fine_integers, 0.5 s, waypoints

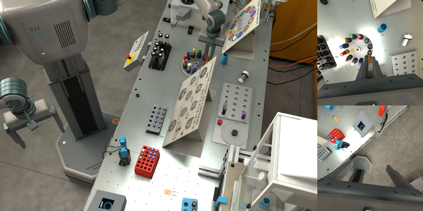R 493 -170 1304, 0 0 -100, 0 -100 0, 128. L 239 708 1038, 1 0 -100, 74 68 0, 15. Base. Camera 1128 -26 2254, -50 24 -83, 44 90 0
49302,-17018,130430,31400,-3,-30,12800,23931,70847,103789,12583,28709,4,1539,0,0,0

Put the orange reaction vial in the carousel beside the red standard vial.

49338,-17001,130420,31400,-3,-15,12800,23640,70991,99920,12586,28707,15,39,2,-1,2
